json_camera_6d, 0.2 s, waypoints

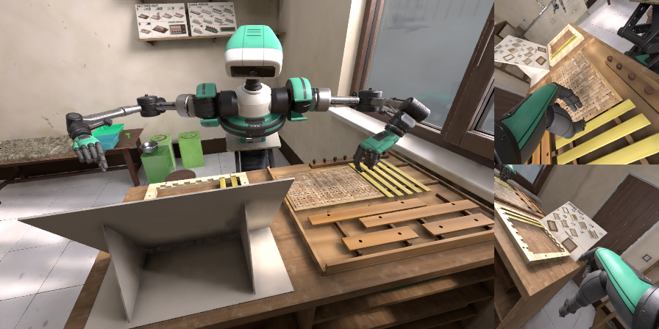R -495 10 764, 37 92 11, 57 -13 -81, 72, tips 15 -12 123, 15 105 124, 6 44 74, -10 40 66, -21 39 60. L 411 8 770, 3 87 49, 98 -12 15, 24, tips 15 -27 124, 24 -67 125, 7 -66 125, -10 -40 66, -22 -39 60. Base. Camera 476, -4 -87 -49
{"right": {"position": [-0.495, 0.010, 0.764], "rotation": [0.733, -0.361, 0.577, 0.574, -0.127, -0.809], "gripper": 0.072, "thumb": [0.015, -0.012, 0.123], "index": [0.015, 0.105, 0.124], "middle": [0.006, 0.044, 0.074], "ring": [-0.010, 0.040, 0.066], "little": [-0.021, 0.039, 0.060]}, "left": {"position": [0.411, 0.008, 0.770], "rotation": [-0.190, -0.478, 0.857, 0.981, -0.122, 0.149], "gripper": 0.024, "thumb": [0.015, -0.027, 0.124], "index": [0.024, -0.067, 0.125], "middle": [0.007, -0.066, 0.125], "ring": [-0.010, -0.040, 0.066], "little": [-0.022, -0.039, 0.060]}, "base": [0.000, 0.000, 0.000]}

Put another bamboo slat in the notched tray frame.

{"right": {"position": [-0.495, 0.010, 0.764], "rotation": [0.733, -0.361, 0.577, 0.574, -0.127, -0.809], "gripper": 0.072, "thumb": [0.015, -0.012, 0.123], "index": [0.015, 0.106, 0.124], "middle": [0.006, 0.044, 0.074], "ring": [-0.010, 0.040, 0.066], "little": [-0.021, 0.039, 0.060]}, "left": {"position": [0.466, 0.002, 0.776], "rotation": [-0.189, -0.477, 0.858, 0.981, -0.128, 0.145], "gripper": 0.024, "thumb": [0.015, -0.027, 0.124], "index": [0.024, -0.067, 0.125], "middle": [0.007, -0.067, 0.125], "ring": [-0.010, -0.040, 0.066], "little": [-0.022, -0.039, 0.059]}, "base": [0.000, 0.000, 0.000]}
